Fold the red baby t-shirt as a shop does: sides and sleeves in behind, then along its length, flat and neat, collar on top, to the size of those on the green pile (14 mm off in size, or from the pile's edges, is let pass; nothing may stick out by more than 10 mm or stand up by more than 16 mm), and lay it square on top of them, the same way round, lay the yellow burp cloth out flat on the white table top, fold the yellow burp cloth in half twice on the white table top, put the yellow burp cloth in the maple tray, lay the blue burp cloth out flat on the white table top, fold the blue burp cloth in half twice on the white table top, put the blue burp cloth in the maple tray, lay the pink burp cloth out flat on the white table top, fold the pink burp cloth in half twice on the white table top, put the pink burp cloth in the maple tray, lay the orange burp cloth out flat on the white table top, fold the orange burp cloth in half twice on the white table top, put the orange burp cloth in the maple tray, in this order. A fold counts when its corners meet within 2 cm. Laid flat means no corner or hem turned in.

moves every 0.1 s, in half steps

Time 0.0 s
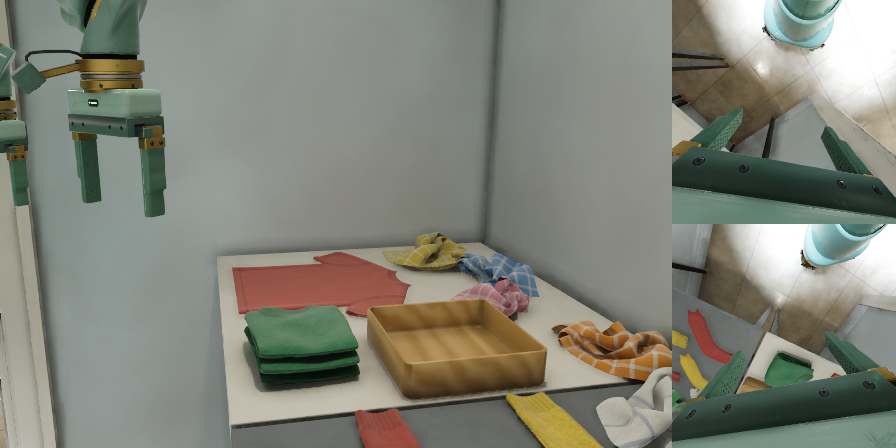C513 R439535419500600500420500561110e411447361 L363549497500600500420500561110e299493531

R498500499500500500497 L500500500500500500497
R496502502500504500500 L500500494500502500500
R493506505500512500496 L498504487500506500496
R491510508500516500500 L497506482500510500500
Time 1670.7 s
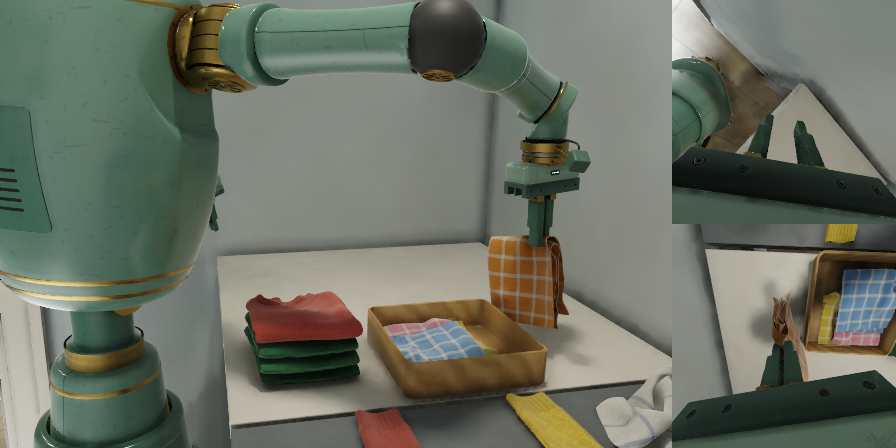C513 R580562480504600502411504455004e530487429 L428584581514595527569471566030e363566538

R506500484500516497500
R506500484500516500500
R507500482500514500500
R507500485501512498500
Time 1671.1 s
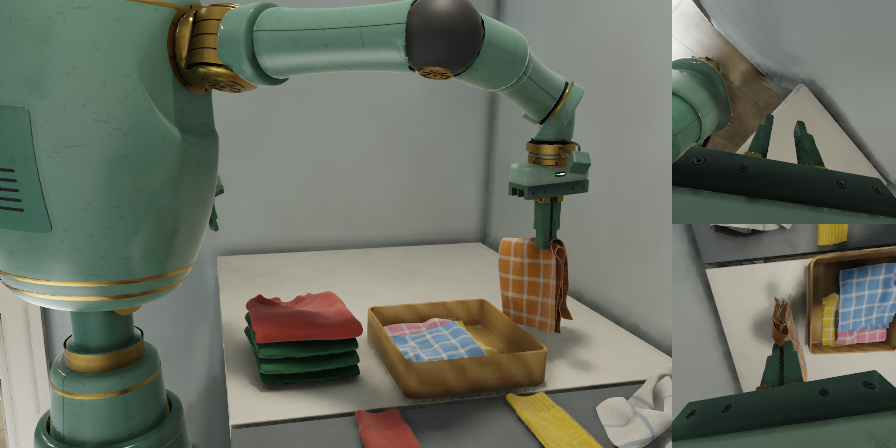C513 R582562476505600501406505466004e529487428 L428584581514595527569471566030e363566538

R502500491
R500498497500502500500
hold
hold
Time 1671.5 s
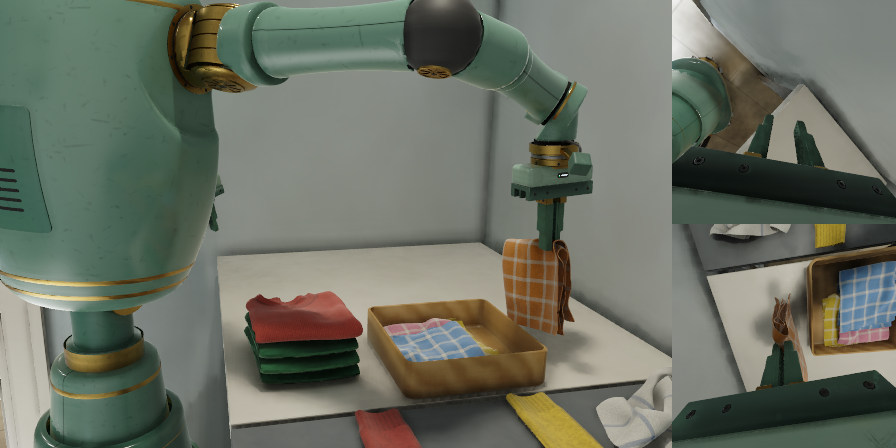C513 R582562475505600501405505469004e529486427 L428584581514595527569471566030e363566538

hold
hold
hold
hold
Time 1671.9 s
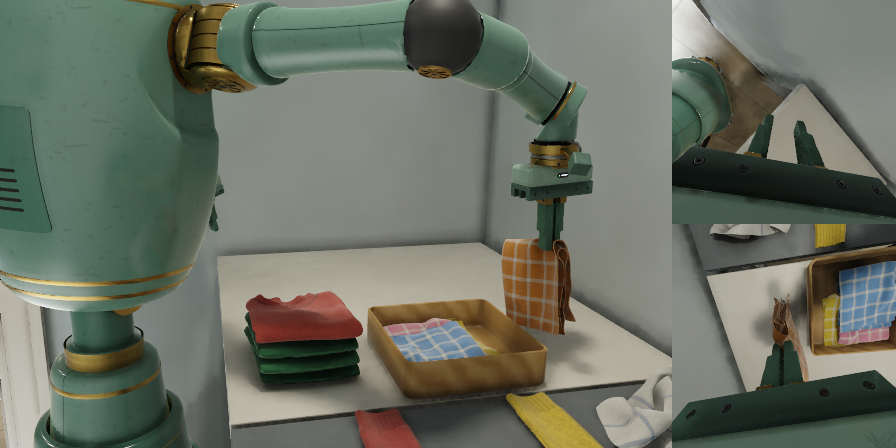C513 R582562475505600501405505469004e529486427 L428584581514595527569471566030e363566538

hold
hold
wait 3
R493500496
R487502494
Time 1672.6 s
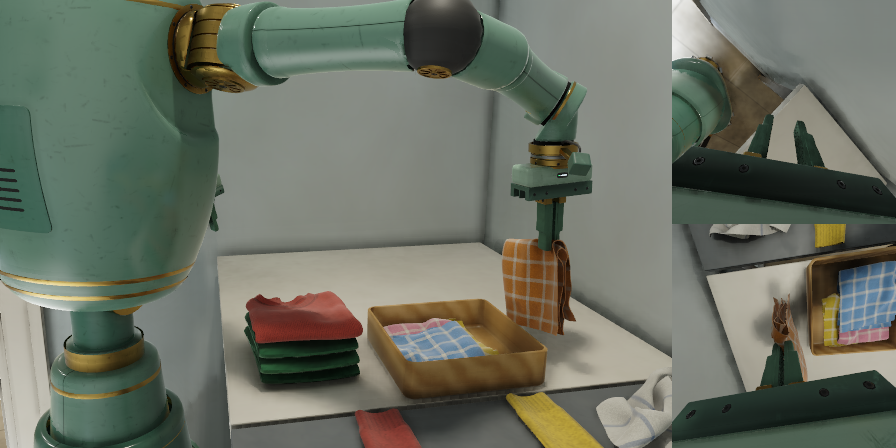C513 R582562475505600501405505469004e528486427 L428584581514595527569471566030e363566538

R484502491e490502484
R482502490501500498500
R478504489
R473506488
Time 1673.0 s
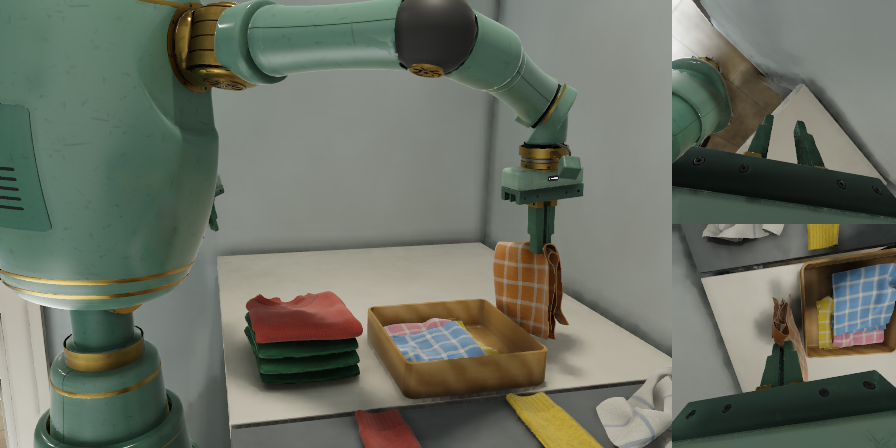C513 R578563473506600502405506469004e526486423 L428584580514595527569471566030e363566539

R475504487500502497500
R475504487
R472506487
R471506488501500498500
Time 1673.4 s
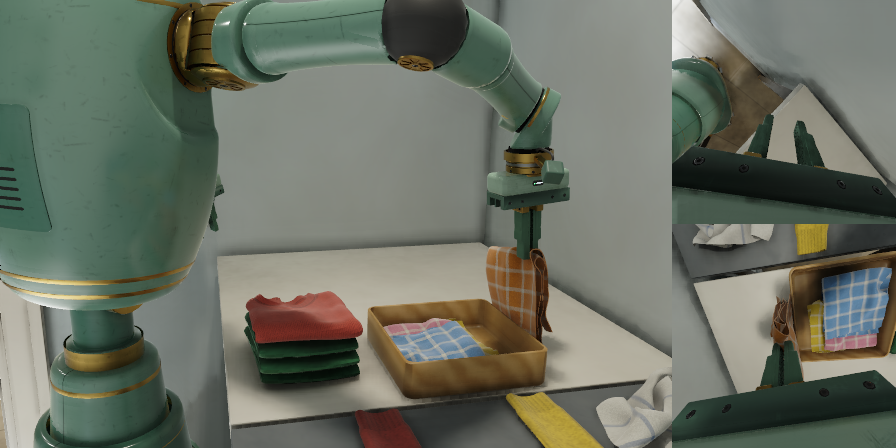C513 R572564470508600502405508470004e522484419 L428584581514595527569471566030e363566539

R468508489501500496500
R468508489502500494500
R468510489502500494500
R468512489502500494500
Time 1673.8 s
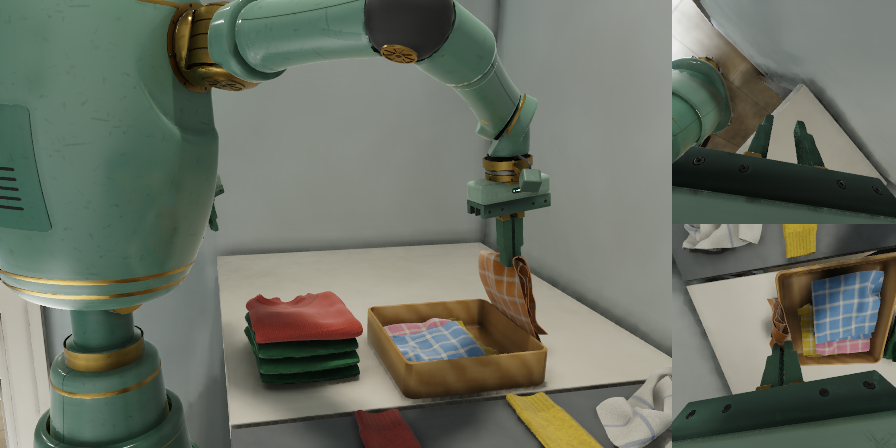C513 R565566468512599503406512469004e518482414 L428584581514595527569471566030e363566539

R468514489501500493500e478500479
R469516490501500493500
R471516491502500494500
R471518491502500494500
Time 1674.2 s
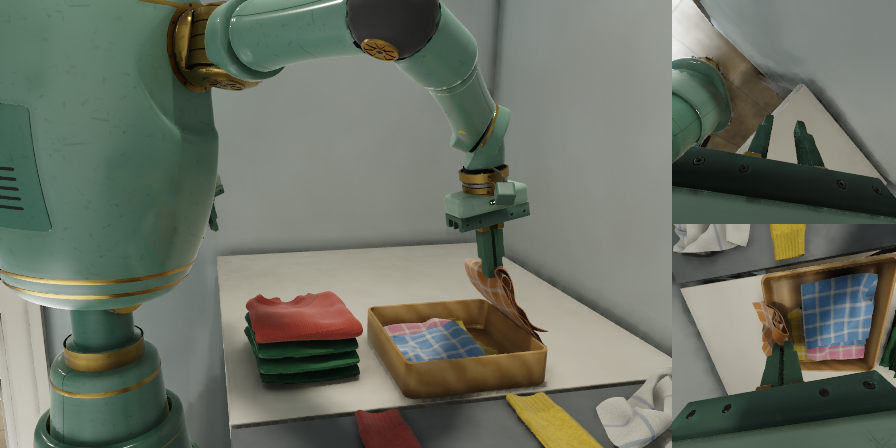C513 R558570465517598504406517470004e513482410 L428584580514595527569471566030e363566539

R472520492501500493500
R474522491501500493500
R478522492502500494500
R480524493501500496500
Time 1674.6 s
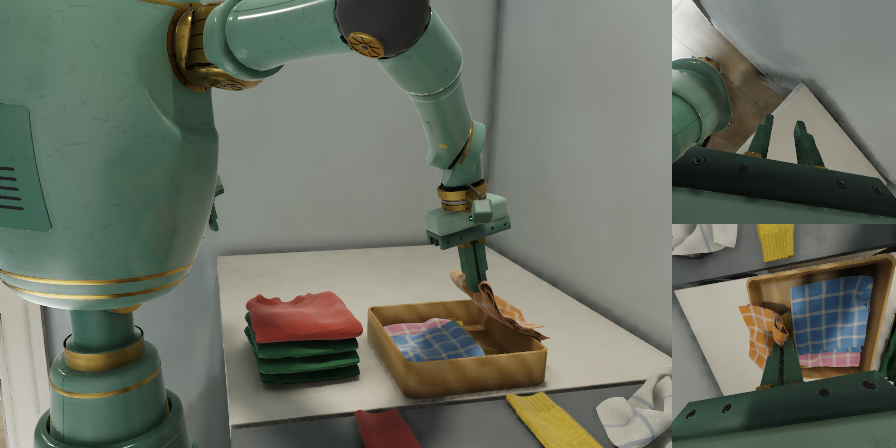C513 R553575464522597505407522470004e511482408 L428584581514595527569471566030e363566539

R478526495501500496500
R480526496501500496500e497514497
R483522496501500496500
R482520493
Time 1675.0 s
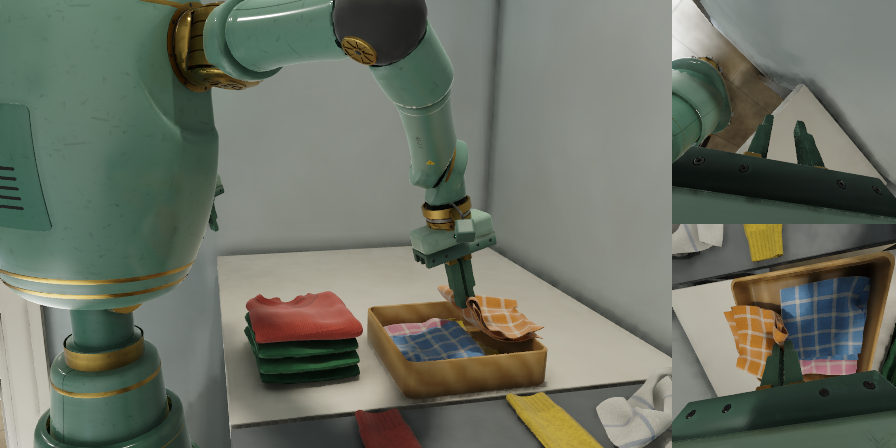C513 R548581463525597506408526470004e510484408 L428584581514595527569471566030e363565539

R482520493500500497500
R483518496
R484514497
R485512496
